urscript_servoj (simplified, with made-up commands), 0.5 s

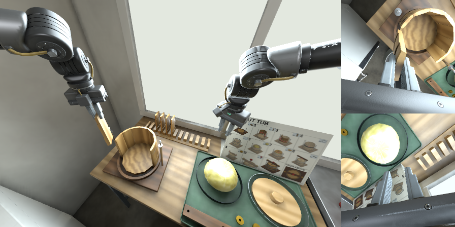R joints 130 22 -126 109 -60 29 -143, 500 -194 314, -1 -1 -100, 70 71 -1, 25. L joints 142 40 -129 111 -76 35 -10, 466 336 388, 0 0 -100, 31 -95 0, 12. Torso joints 754. Base. Camera 136 8 683, 78 7 -62, 9 -100 0
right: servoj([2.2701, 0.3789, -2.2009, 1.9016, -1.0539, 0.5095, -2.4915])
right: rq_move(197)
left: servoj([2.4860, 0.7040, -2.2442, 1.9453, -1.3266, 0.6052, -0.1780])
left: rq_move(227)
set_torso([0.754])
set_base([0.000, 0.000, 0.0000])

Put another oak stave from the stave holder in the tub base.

right: servoj([2.2695, 0.3758, -2.2001, 1.8999, -1.0542, 0.5105, -2.4902])
left: servoj([2.4613, 0.7247, -2.2452, 1.9704, -1.3120, 0.5698, -0.1630])
left: rq_move(255)
set_base([0.000, 0.000, 0.0003])
